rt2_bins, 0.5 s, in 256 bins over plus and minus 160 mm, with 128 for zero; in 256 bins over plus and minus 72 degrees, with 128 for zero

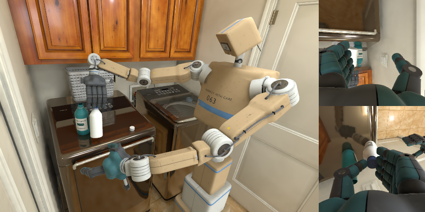R 635 -505 233, 14 33 -93, 4 94 33, 25, tips 0 -27 179, 43 24 183, 14 24 183, -14 24 183, -43 23 183. L 716 -166 85, 30 -86 -42, 95 32 3, 128, tips 0 78 180, 43 -75 184, 14 -75 184, -14 -75 184, -43 -75 184. Camera 864 440 648, -56 -72 -41, -81 58 7

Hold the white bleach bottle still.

0 165 219 125 126 126 136 239 128 127 129 128 128 128 128 127 127 128 127 127 128 128 128 128 128 128 128 128 128 47 128 128 128 128 128 128 128 128 128 128 128 128 128 128 128
